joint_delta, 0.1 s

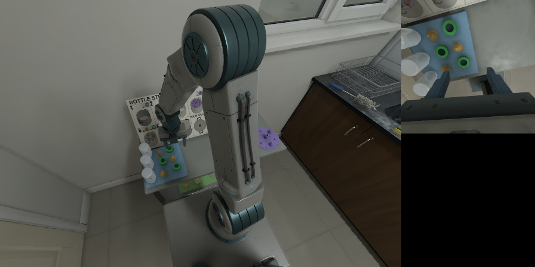R joints -6 18 14 131 -8 32 34, 407 114 180, 0 0 -100, -14 -99 0, 70. Torso joints 557. Base. Head -18 52. Camera -6 127 781, 58 -19 -79, -31 -95 0

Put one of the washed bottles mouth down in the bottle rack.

R434525520497477478594500 B500500500 E500500
